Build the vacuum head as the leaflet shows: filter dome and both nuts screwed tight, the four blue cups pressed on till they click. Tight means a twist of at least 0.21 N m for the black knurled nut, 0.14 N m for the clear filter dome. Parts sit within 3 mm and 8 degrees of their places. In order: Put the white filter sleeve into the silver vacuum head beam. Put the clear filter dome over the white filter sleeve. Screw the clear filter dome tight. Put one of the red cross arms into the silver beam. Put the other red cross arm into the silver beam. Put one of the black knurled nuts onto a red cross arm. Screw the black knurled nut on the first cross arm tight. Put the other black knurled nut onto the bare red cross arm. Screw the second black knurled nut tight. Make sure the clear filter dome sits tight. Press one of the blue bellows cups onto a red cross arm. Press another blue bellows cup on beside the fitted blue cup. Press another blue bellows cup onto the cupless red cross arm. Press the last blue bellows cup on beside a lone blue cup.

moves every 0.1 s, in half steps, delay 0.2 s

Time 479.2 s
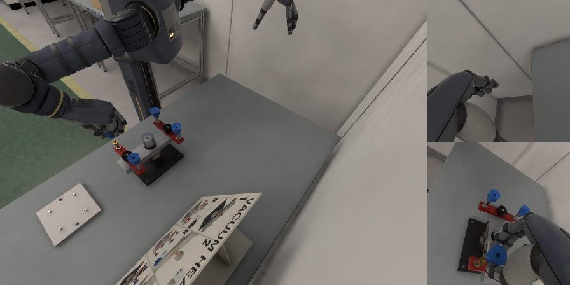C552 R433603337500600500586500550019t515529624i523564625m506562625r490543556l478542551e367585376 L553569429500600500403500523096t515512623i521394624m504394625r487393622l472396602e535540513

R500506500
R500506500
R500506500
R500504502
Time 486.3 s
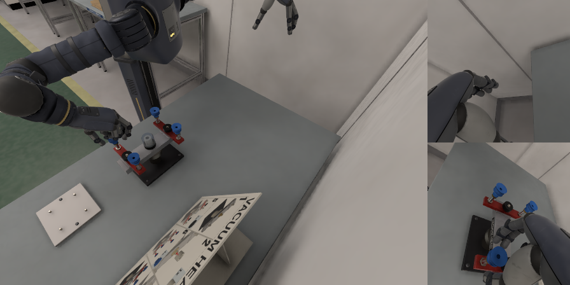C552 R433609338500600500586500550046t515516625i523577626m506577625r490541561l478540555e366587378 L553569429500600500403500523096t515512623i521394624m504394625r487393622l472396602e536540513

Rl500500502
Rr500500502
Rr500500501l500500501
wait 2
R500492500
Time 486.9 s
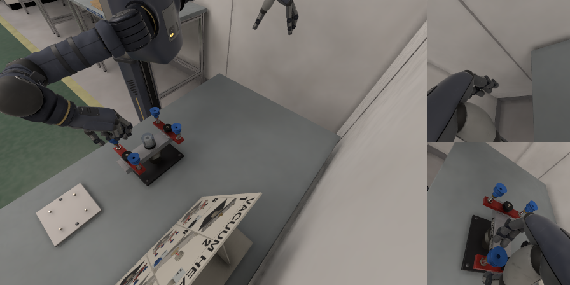C552 R433609338500600500586500550047t515516624i523577626m507577625r490540566l478539559e366587378 L553569429500600500403500523096t515512623i521394624m504394625r487393622l472396602e535540513

R502484500t500498500i500503500m500503501
R502474500
R500464500t500497500i500504500m500504500
R500456502t500494500i500506500m500506500
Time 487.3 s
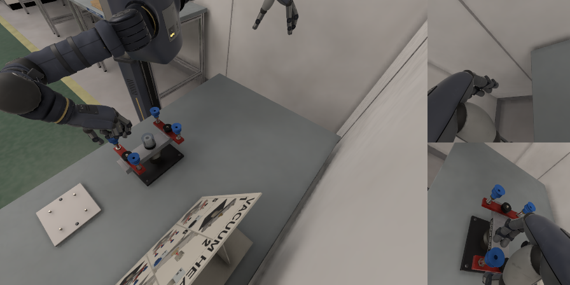C552 R433606338500600500586500550050t515514624i523579626m507579626r490540566l478539560e366586377 L553569429500600500403500523096t515512623i521394624m504394625r487393622l472396602e535540513

R500454502t500496500i500503500m500503500
R502454498t500489500i500510500m500510500
R502458494t500483500i500516500m500517500
R501462488500504500500t500479498i500518499m500522499
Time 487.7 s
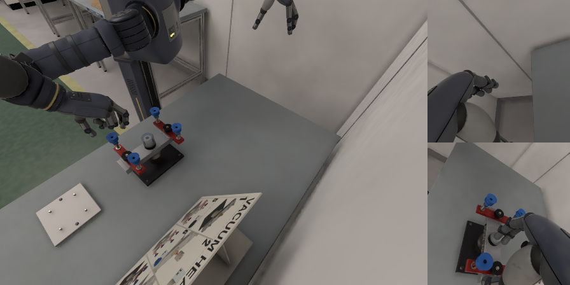C552 R433596338500600500586500550061t515509625i524585626m507585626r490540566l478539560e367582374 L553569429500600500403500523096t515512623i521394624m504394625r487393622l472396602e535540513

R496466480500510500500i500512499
R494468471500512500500i500507499
R497470466500516500500m500502500e509474485
R497472460500516500500e505464490
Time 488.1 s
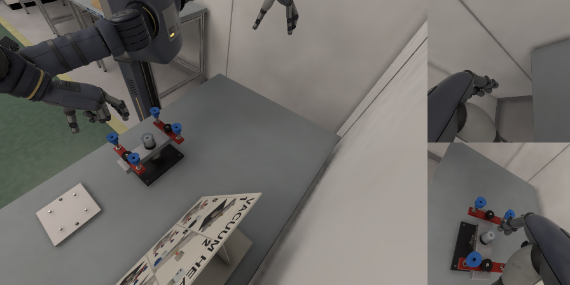C552 R433588333500600500589500545096t515488623i524604625m507606625r490540566l478539560e369578371 L553569429500600500403500523096t515512623i521394624m504394625r487393622l472396602e536540513

R497472456500516500500e507464488
R497472458500516500500
R497470460500516500500
R499472460498516500500
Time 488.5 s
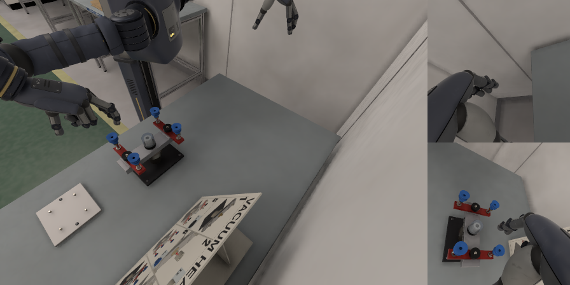C552 R432582324500600500594500534096t515488623i524604625m507607625r490540566l478539560e371571368 L553569429500600500403500523096t515512623i521394624m504394625r487393622l472396602e536540513

R499474460498516500500e511468489
R499476466500514500500e506460496
R498478474500510500500e508470495
R499484482498508500500
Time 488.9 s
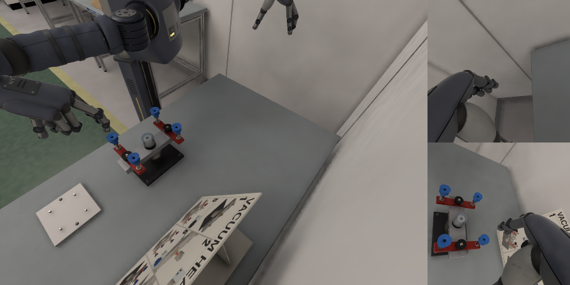C552 R432576315500600501597500522096t515488623i524604625m507607625r490540566l478539560e374565365 L553569429500600500403500523096t515512623i521394624m504394625r487393622l472396602e536540513

R499490488498506500500
R498496494
hold
hold
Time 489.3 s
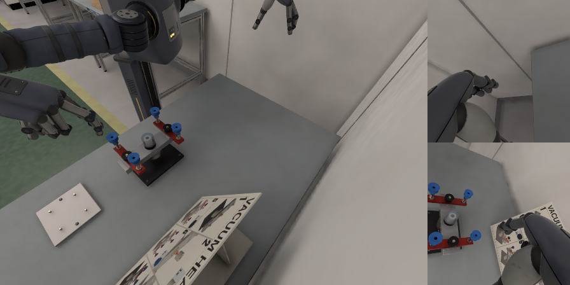C552 R431574312500600500598500518096t515488623i524604625m507607625r490540566l478539560e375563364 L553569429500600500403500523096t515512623i521394624m504394625r487393622l472396602e535540513

hold
hold
hold
hold
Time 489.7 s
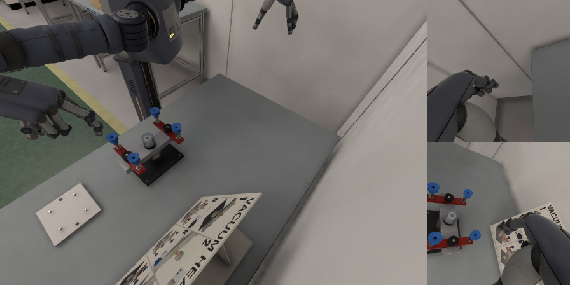C552 R431574312500600500598500518096t515488623i524604625m507607625r490540566l478539560e375563364 L553569429500600500403500523096t515512623i521394624m504394625r487393622l472396602e535540513

hold
hold
hold
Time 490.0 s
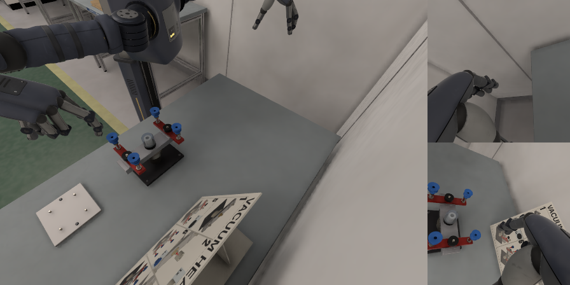C552 R431574312500600500598500518096t515488623i524604625m507607625r490540566l478539560e375563364 L553569429500600500403500523096t515512623i521394624m504394625r487393622l472396602e535540513

hold
hold
hold
hold
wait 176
done
